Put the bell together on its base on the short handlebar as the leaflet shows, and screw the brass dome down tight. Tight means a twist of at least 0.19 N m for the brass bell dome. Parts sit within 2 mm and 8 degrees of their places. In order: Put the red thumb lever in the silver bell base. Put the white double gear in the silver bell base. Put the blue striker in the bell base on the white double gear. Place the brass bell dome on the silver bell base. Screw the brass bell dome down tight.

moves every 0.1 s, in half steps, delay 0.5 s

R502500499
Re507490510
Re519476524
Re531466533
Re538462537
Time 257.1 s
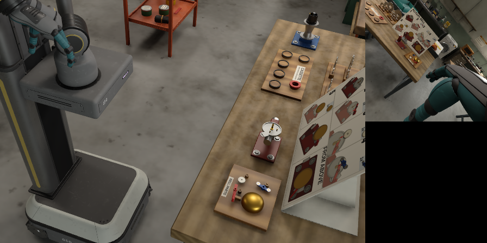C544 R436620426500600500595500468080t513490603i518589604m503589605e382613492

Re537466532
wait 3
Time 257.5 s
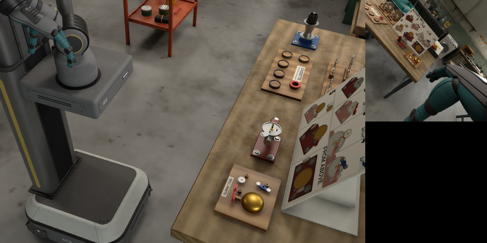C544 R436620426500600500595500468080t513490603i518589604m503589605e383611494

hold
B502499500
B510494498
B521486495
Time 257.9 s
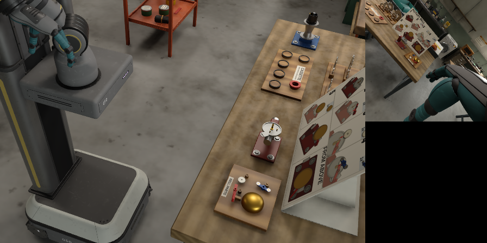C544 R436620426500600500595500468080t513490603i518589604m503589605e389606499

B532479493
B541473491
B548468490
B552465489
B553464489
